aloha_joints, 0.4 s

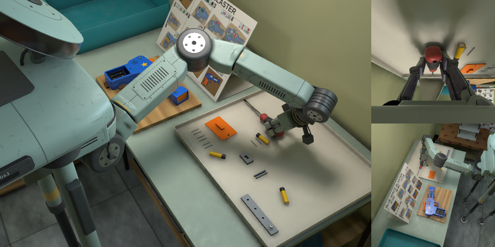R joints -9 111 109 83 84 106 32, 753 -153 34, 9 57 -81, -99 16 0, 32. Torso joints 555. Base. Camera -41 -734 1004, 43 56 -71, 78 -62 -3
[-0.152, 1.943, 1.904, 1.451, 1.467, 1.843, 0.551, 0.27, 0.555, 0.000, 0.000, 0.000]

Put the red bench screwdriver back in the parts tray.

[-0.152, 1.943, 1.904, 1.452, 1.467, 1.844, 0.550, 0.00, 0.555, 0.000, 0.000, 0.000]
